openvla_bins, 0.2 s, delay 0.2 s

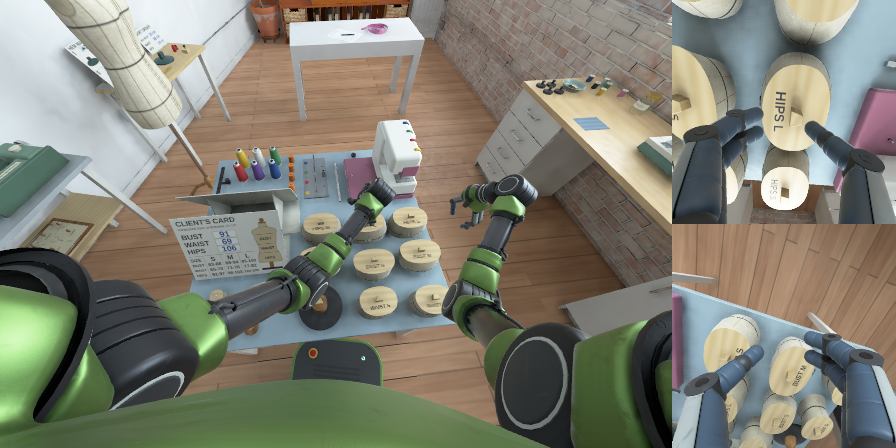R 459 -23 854, 0 53 85, 50 74 -46, 44, tips 0 -31 146, 12 30 147, -12 30 147. L 124 -31 926, 0 54 84, -10 -84 54, 45, tips 0 32 146, 12 -31 147, -12 -30 147. Base. Camera 926, 0 -53 -85

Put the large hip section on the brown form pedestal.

128 128 128 128 128 128 90 128 128 128 128 128 128 128 128 128 128 129 130 128 128 128 91 128 128 128 128 128 128 128 128 128 128 128 128
